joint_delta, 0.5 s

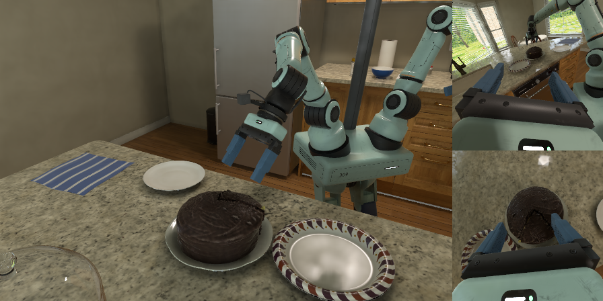R joints 59 13 35 84 120 -50 62, 391 -603 184, 25 -58 -77, -92 -39 -1, 94. L joints 9 -11 -11 129 65 84 31, 272 117 286, 20 -98 -7, -90 -16 -40, 94. Torso joints 340. Camera 1025 -790 532, -88 21 -42, 24 97 -2

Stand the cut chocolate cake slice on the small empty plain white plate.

R507519522481517461489500
